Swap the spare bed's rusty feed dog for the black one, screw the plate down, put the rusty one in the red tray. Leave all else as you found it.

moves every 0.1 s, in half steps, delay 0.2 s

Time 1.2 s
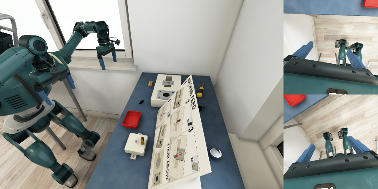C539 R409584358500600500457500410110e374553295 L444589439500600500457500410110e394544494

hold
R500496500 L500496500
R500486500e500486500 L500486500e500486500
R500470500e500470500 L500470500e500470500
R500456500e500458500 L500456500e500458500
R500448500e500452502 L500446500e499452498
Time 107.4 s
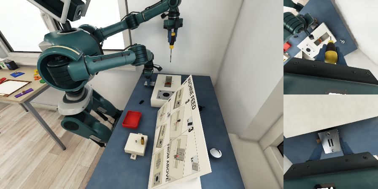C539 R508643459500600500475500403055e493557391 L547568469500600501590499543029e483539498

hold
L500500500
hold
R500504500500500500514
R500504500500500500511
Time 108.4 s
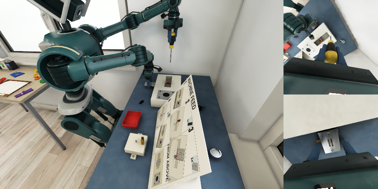C539 R508643458500600501476501403066e493558391 L547568469500600501590499543029e483539498

R504452498498500500503
R510440495500500500491
R523432488500500500500
R540432478500500500482
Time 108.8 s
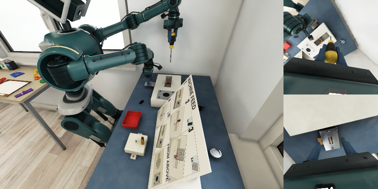C539 R508638458500600500476501403069e494555390 L547568469500600501590500543029e483539498

R563454467
R580482457500500500488
R587500452
R589504452498500500490
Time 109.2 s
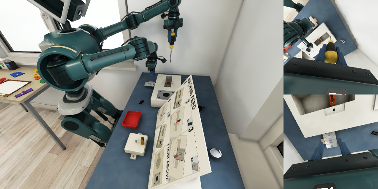C539 R516625454501600501476501403047e496548385 L547568469500600501590499543029e483539498

R584508455
R574512460500500500500
R548516475
R519518492
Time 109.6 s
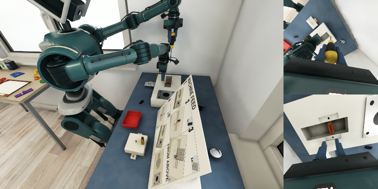C539 R534626445500600500476500403028e497552382 L547568469500600501590499543029e483539498

hold
R500504500
R500500500
hold
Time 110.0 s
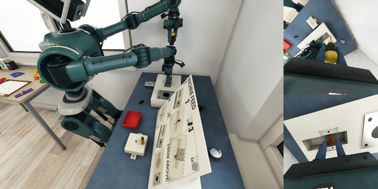C539 R540629441500600501476500403028e497556382 L547568469500600501590499543029e483539498

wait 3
R500508500500500500503
R500514500
R502520500500500500495
R502518500
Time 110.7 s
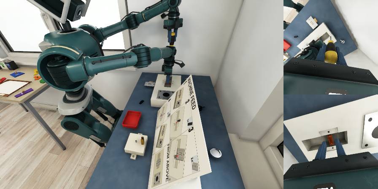C539 R540629441500600500476501403031e497556382 L547568469500600501590499543029e483539498

hold
R500502500
hold
R500500500500500500474
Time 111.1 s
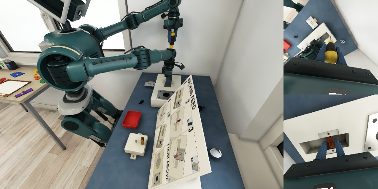C539 R541633441500600500476500403026e496558383 L547568469500600501590499543029e483539498

hold
hold
hold
R500494500
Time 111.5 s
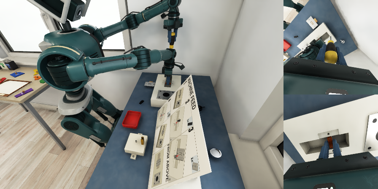C539 R541633441500600500476500403014e496558383 L547568469500600501590499543029e483539498

R500484500
R500468500
R500452500
R498454500e502466498
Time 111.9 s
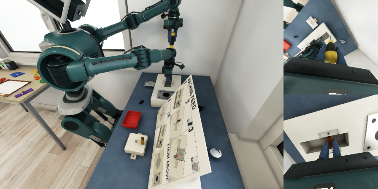C539 R541631441500600500476500403013e497557383 L547568469500600501590500543029e483539498

R500474500
R500494500
hold
hold
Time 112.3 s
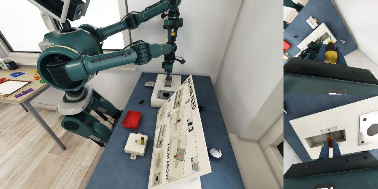C539 R540623441500600500476501403013e497552382 L547568469500600501590499543029e483539498

R479498474500498500500
R456496446500496500500
R437494422500494500500
R426494413500492500500
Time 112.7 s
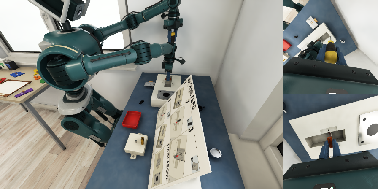C539 R539623440500600500476500403013e498551379 L547568469500600501590500543029e483539498

R422492408500490502500
R422492408500490502500
R422492408498492502500
R420494408498492502500e476468408
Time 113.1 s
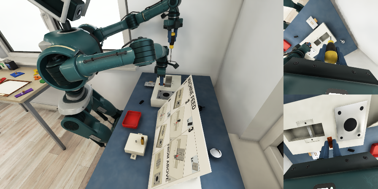C539 R525622423501600501482501402013e500542356 L547568469500600501590500543029e483539498

R420496406498492502500
R421498404498492500500
R422504406500492500500
R422512406500490502500
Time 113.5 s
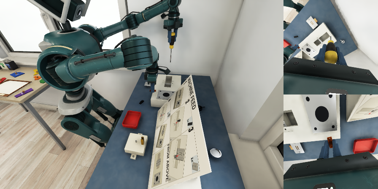C539 R509621404500600501487501401013e495536336 L547568469500600501590500543029e483539498

R422518408498490502500
R424522410498492500500e446528407
R428530413498492500500e439552404
R435540420500490500500e434566413
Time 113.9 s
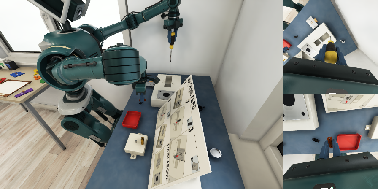C539 R493623385500600501494501400013e486536317 L547568469500600501590500543029e483539498

R456554450500492500500e458566446
R480560480498494500500e490556485
R496542496
R502516500
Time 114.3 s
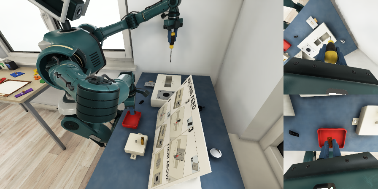C539 R480631370501600501500501400013e474547300 L547568469500600501590499543029e483539498

hold
hold
hold
R498520502
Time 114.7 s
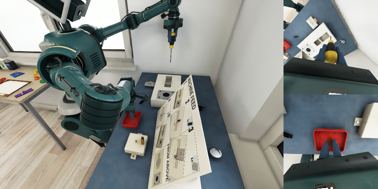C539 R480636369500600500501500400013e475552301 L547568469500600501590499543029e483539498

R496540502e509530505
R496542502e502534504
R498528500e498530500
R500514502e500514498
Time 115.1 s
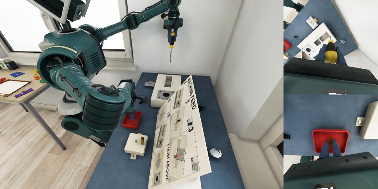C539 R479640370500600500501500400013e476554301 L547568469500600501590499543029e483539498

R500506500500500500514
R500500500500500500512
hold
hold
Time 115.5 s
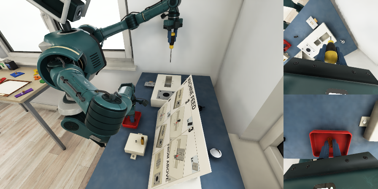C539 R479644370500600500501500400015e476558302 L547568469500600501590500543029e483539498

R500500500
hold
hold
R500482500
R502462502
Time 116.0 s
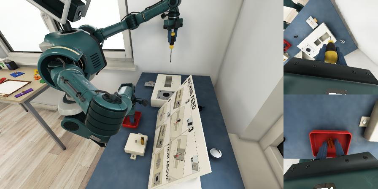C539 R479644370500600500501500400025e476558302 L547568469500600501590499543029e483539498

R503444508500494500500
R506440519500484500504
R516458553500462500500
R527482586500440500503
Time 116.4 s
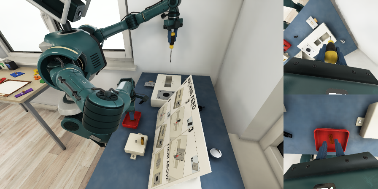C539 R480636371500600500504500400026e475555301 L547568469500600501590499543029e483539498

R533496605500426502500e584484608
R536500609500424502503
R535506605500426500500
R531514599502432500500
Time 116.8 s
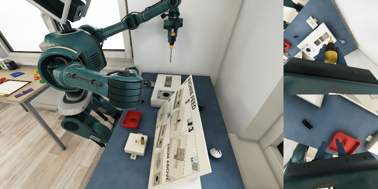C539 R485632389500600500546500411035e487551315 L547568469500600501590500543029e483539498

R524530578502454500500
R516542553502476500500
R509532525
R503512508500498498504
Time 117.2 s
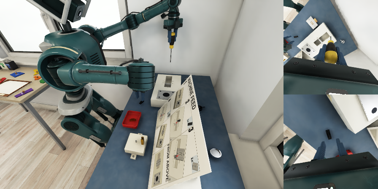C539 R491636407499600500577501436035e497553336 L547568469500600501590499543029e483539498

hold
R500500498
R502500498502500500497
hold
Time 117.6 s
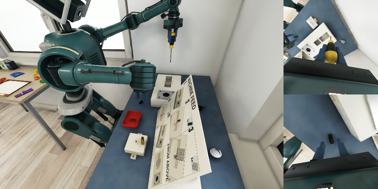C539 R491639409500600500579500438039e498555340 L547568469500600501590499543029e483539498

R500500500500500500500
hold
hold
hold
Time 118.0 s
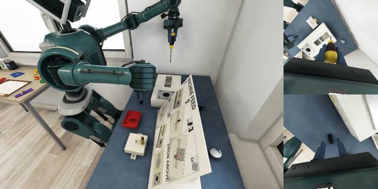C539 R492639409500600500579500438036e498555339 L547568469500600501590499543029e483539498

R498512500500500500495
R498522500500500500493
R500526500
R502520502
R500518502
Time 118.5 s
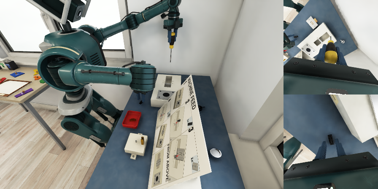C539 R491641409500600500579500438029e498557340 L547568469500600501590499543029e483539498

R500518500
hold
R500504500500500500503
R500504500500500500471
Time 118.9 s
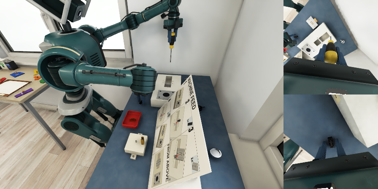C539 R492645409500600500579500438029e499559341 L547568469500600501590499543029e483539498

hold
hold
hold
hold
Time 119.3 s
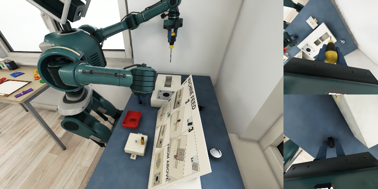C539 R491645409500600500579500438022e499559341 L547568469500600501590499543029e483539498

hold
R500496500
R500482500
R500470500
R500466500
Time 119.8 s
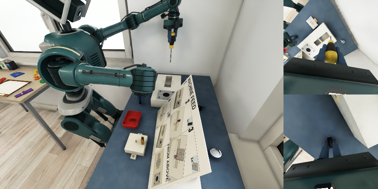C539 R491645409500600500579500438013e499559341 L547568469500600501590499543029e483539498

R498474500e500478498
R500486500
R500496500
hold
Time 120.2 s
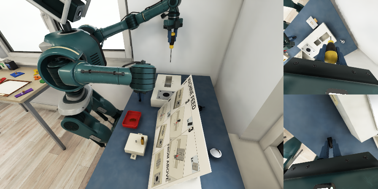C539 R491639409500600500579500438013e498555340 L547568469500600501590499543029e483539498

hold
hold
R511472509500512500500
R522444516500524500500
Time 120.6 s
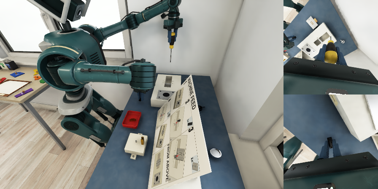C539 R491639409500600500579500438013e498555340 L547568469500600501590499543029e483539498

R535424526500534500500
R546424531500542500500
R563444544500550500500
R578472552500556500500
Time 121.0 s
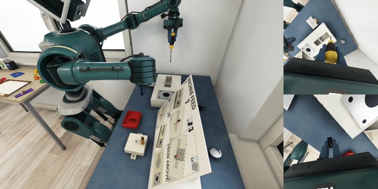C539 R497627413500600501566500425013e498550341 L547568469500600501590499543029e483539498

R585492557500558500500
R587498559500558500500
R587500559500558498500
R589500559502558498500
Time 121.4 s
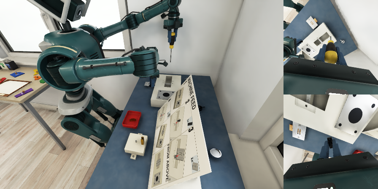C539 R513622424499600500531500405013e500548350 L547568469500600501590499543029e483539498

R589502559502558498500
R587506557500554498500
R569526547500540498500
R550546533500522498500
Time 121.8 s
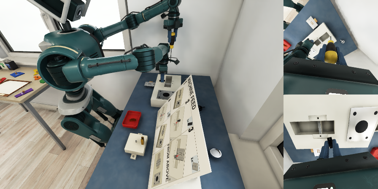C539 R531622435499600500490500400013e500552366 L547568469500600501590499543029e483539498

R528544515
R513528505500502498500
hold
R500504500
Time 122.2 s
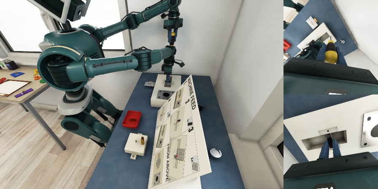C539 R540629441499600500476500403013e497559381 L547568469500600501590500543029e483539498

hold
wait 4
R502502500
R502506500
R502508500
